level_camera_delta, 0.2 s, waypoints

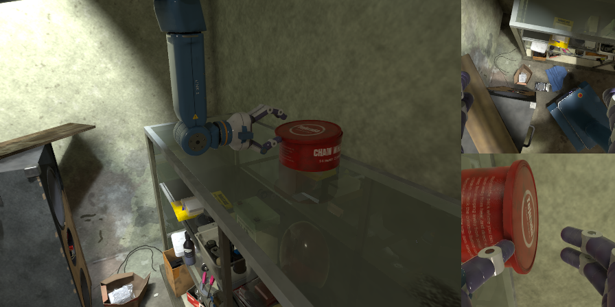R 113 209 710, 89 8 45, 7 -100 4, 46, tips 0 -32 145, 12 30 146, -12 30 146. L -578 -212 903, 35 91 24, 56 0 -83, 126, tips 0 75 145, 12 -74 147, -12 -74 147. Camera 600, -2 36 93, 100 5 0

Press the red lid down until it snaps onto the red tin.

R508500505500500500501t500500500i500500500m500500500 L499495499501500499500
